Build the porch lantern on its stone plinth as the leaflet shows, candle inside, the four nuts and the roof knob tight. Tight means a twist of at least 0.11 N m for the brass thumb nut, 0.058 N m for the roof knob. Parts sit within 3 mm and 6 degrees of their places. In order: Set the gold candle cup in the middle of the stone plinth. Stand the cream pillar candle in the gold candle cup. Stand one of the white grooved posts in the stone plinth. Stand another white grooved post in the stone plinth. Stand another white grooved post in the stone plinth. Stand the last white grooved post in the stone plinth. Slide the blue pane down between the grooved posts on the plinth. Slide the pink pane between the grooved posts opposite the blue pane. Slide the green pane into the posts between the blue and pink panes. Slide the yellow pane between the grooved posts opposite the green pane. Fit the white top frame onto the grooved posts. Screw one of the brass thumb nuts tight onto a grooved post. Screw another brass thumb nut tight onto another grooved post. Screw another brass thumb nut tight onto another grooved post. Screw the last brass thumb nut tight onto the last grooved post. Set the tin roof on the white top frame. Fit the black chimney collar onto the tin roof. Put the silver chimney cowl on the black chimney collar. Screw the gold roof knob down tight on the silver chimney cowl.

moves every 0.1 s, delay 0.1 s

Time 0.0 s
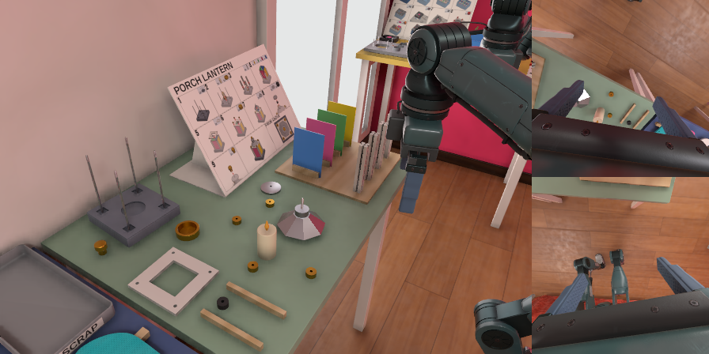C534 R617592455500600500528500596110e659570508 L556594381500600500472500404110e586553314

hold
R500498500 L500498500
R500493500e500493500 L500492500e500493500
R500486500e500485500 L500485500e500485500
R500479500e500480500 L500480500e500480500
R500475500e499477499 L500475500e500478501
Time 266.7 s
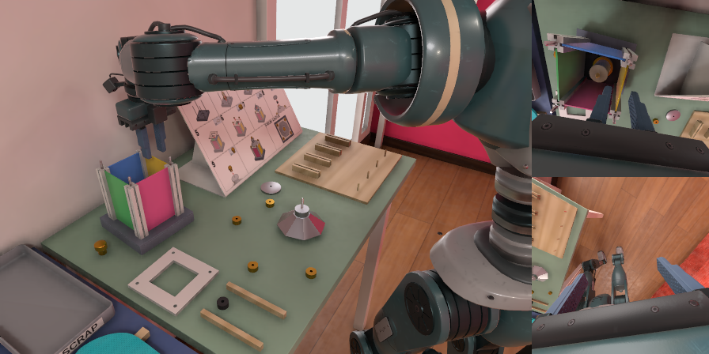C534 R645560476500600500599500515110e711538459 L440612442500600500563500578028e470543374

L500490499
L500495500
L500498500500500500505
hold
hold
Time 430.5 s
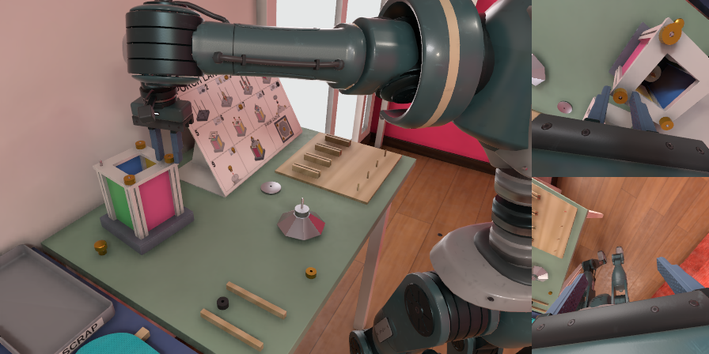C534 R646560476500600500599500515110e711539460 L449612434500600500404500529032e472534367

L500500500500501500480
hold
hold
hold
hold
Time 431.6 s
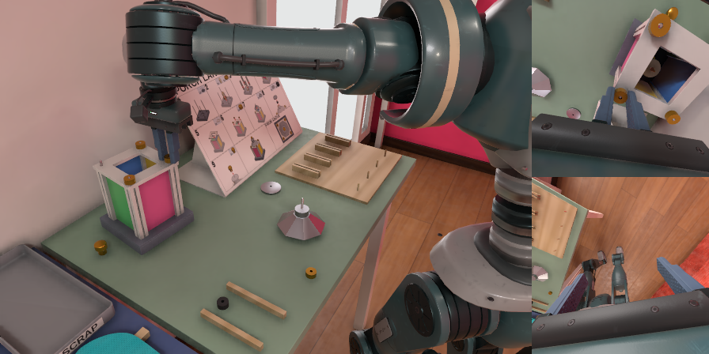C534 R646560476500600500599500515110e711539460 L449612434500600500413500550020e472534367

L500499500501545500500
L500499500500544500500
L500500499500544500500
L500500499500544500500
L500499499500545500500
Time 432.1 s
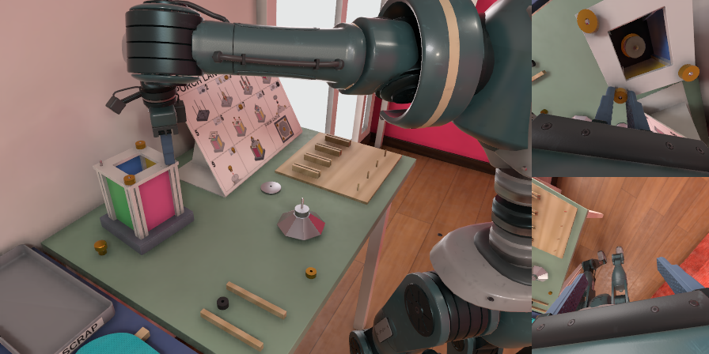C534 R645560476500600500599500515110e711539460 L449612434500600500479500598020e472533367

L500499500500545500500
L500500500500545500500
L500500500500545500500e500503498
L500500500500544500500e500503498
L500500499500545500500e500501499
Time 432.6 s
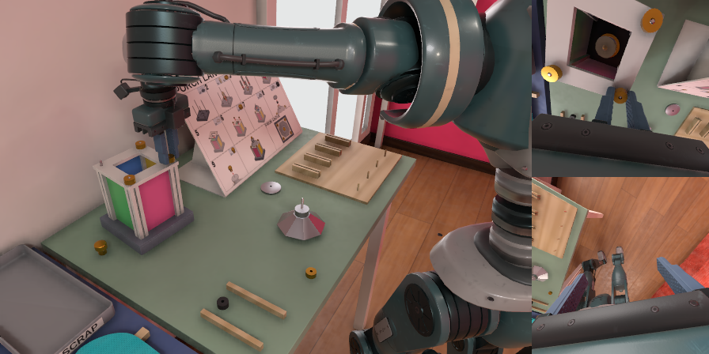C534 R646560476500600500599500515110e711539460 L449612434500600500560500580020e472534367

L500500499500545500500
L500500499500544500500
L500500499500544500500
L500500499500545500500
L500500499500545500500
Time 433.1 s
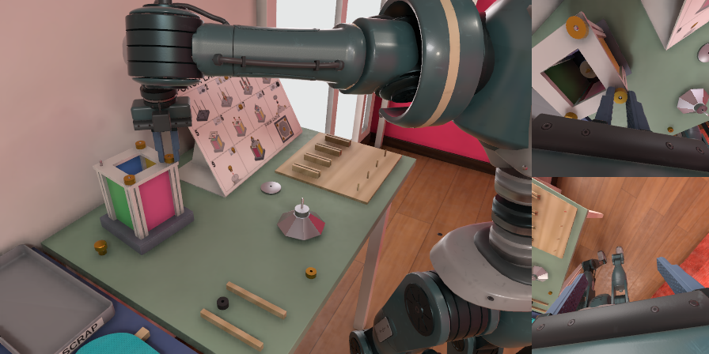C534 R646560476500600500599500515110e711539459 L450613434500600500600500507020e472534366

L500500499500544499500
L500500499500544499500
L500500499500545500500
L499500499500545500500
L499500499500545500500
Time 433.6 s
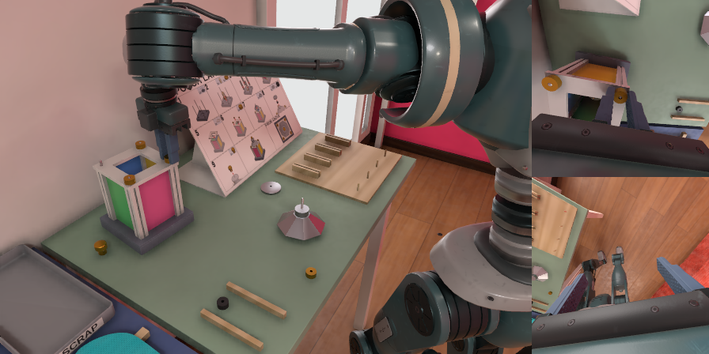C534 R646560476500600500599500515110e711539459 L450613434500600500570500429020e472534366

L499500499500544500500
L499499500500545500500e500503498
L499499500500545500500
L499499500500544500500
L499499499500545500500
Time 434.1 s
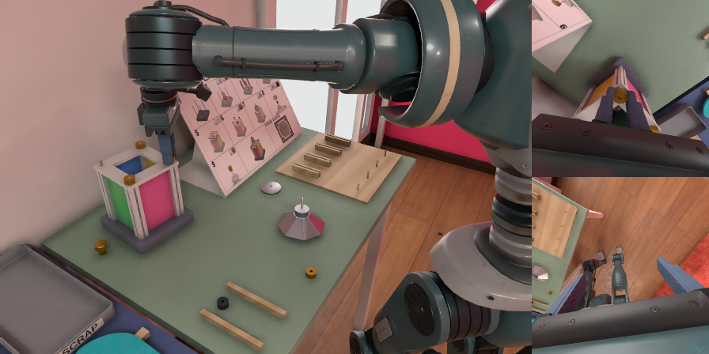C534 R645560476500600500599500515110e711539459 L449613434500600500492500400020e472535366

L499499500500545500500
L499499500500544500500
L499499500501539500500
L499499500500531500500
L499499500500520500500
